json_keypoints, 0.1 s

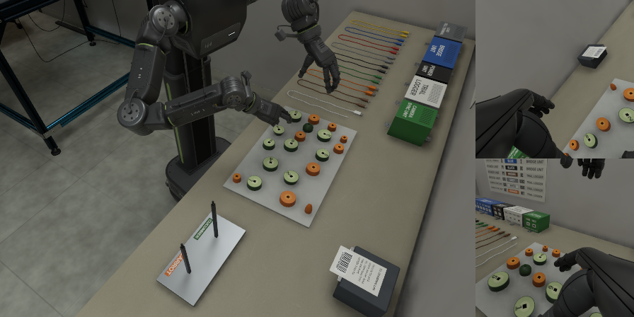R 468 -93 132, -19 52 -83, 93 37 2, 81, tips 13 -11 103, 20 89 104, 5 90 105, -8 34 56, -18 32 50. L 567 -53 290, 0 0 -100, -100 0 0, 81, tips 13 10 103, 18 -89 104, 3 -90 105, -11 -90 102, -24 -88 86. Base. Camera 951 -752 828, -47 47 -75, 71 70 0
{"right": {"points": [490.7, -155.6, 232.0, 421.1, -111.6, 131.3, 514.5, -74.4, 133.2], "thumb": [12.7, -10.6, 103.2], "index": [19.7, 89.0, 104.3], "middle": [5.3, 89.6, 105.3], "ring": [-8.2, 34.1, 55.6], "little": [-18.1, 32.4, 50.5]}, "left": {"points": [566.8, -53.4, 410.3, 516.3, -53.2, 290.4, 616.9, -53.1, 290.2], "thumb": [12.7, 10.3, 103.3], "index": [17.7, -89.1, 104.2], "middle": [3.3, -89.6, 105.2], "ring": [-10.5, -90.1, 102.1], "little": [-23.7, -87.9, 85.7]}, "base": [0.0, 0.0, 0.000]}

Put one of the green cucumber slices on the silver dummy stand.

{"right": {"points": [486.9, -112.4, 229.5, 416.1, -79.5, 125.5, 506.2, -35.0, 126.8], "thumb": [12.5, -10.3, 103.3], "index": [19.2, 89.0, 104.3], "middle": [4.8, 89.6, 105.3], "ring": [-8.2, 34.7, 56.0], "little": [-18.0, 32.4, 50.4]}, "left": {"points": [566.7, -53.3, 410.2, 516.3, -53.3, 290.2, 616.9, -53.1, 290.1]}, "base": [0.0, -0.1, 0.000]}
